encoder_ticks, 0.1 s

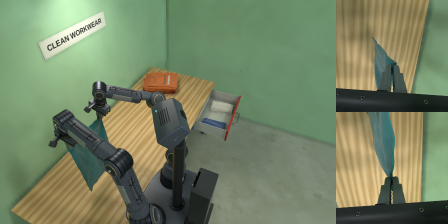R joints 2 32 57 58 -53 103 -53, 519 -125 1312, 26 0 -97, 97 -1 26, 3. L joints -55 33 -53 56 4 90 98, 523 110 1312, 26 0 -97, 97 -1 26, 4. Torso joints 580. Base. Camera -226 523 2184, 32 -66 -68, -91 -42 -1
2070,2415,2694,2713,1448,3219,1447,3,1417,2424,1450,2689,2091,3070,3162,4,580,0,0,2048

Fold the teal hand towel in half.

2070,2414,2694,2714,1448,3218,1447,0,1417,2424,1450,2689,2091,3070,3162,6,580,0,0,2048
